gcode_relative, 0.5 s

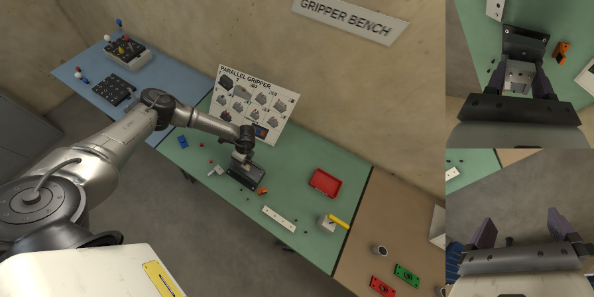R 368 -456 366, 0 0 -100, 0 -100 0, 94. L 488 211 129, -8 -5 -100, 98 17 -9, 49. Base. Head 45 64. Camera 204 44 898, 31 31 -90, 71 -71 0

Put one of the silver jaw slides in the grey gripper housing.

T2 G91 G1 X2.9 Y-0.2 Z-6.7 A0.2 B-1.2 C0.0 S38.0
